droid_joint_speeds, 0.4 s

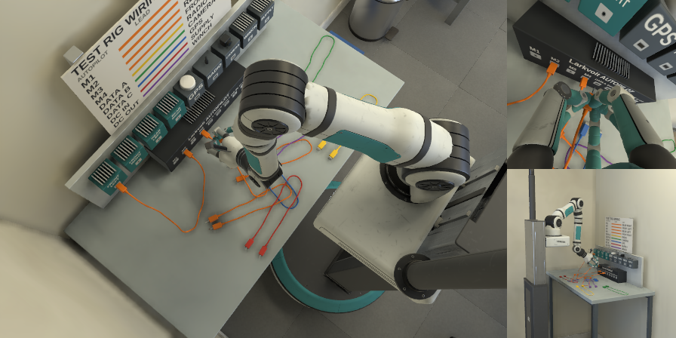R joints -31 58 128 39 -56 112, 525 123 976, 77 -16 -62, -36 -90 -22, 8, tips 0 -12 140, 5 -2 136, 7 8 139, -3 14 141, -12 -11 141. Torso joints 918. Base. Camera 192 420 2126, 16 -24 -96, -79 -61 2

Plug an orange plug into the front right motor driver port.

[-0.45, -0.19, -0.23, 0.39, 0.24, -0.27, 1.00, 0.000, 0.000, 0.000, 0.000, 0.000, 0.000, 0.000, 0.000, 0.000, 0.000, 0.000, 0.000, 0.000, 0.000, 0.000, 0.000, 0.000, 0.000, 0.000]
